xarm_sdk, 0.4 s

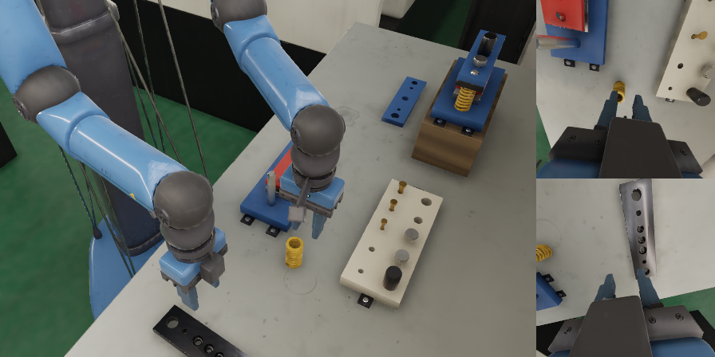R 516 -192 94, 0 0 -100, 16 -99 0, 41. L 555 23 103, 0 0 -100, 97 26 0, 29. Base. Camera 878 -406 789, -48 49 -73, 71 71 0
right.set_servo_cartesian([516.2, -192.3, 93.8, -180.0, 0.1, 9.3])
right.set_gripper_position(367)
left.set_servo_cartesian([555.2, 23.5, 102.8, -180.0, 0.1, 104.9])
left.set_gripper_position(262)
base.move(0.0, 0.0, 0.0)

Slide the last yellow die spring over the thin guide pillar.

right.set_servo_cartesian([527.0, -199.6, 83.6, -180.0, 0.1, 9.3])
right.set_gripper_position(702)
left.set_servo_cartesian([552.6, 15.5, 98.4, -180.0, 0.1, 104.9])
left.set_gripper_position(452)
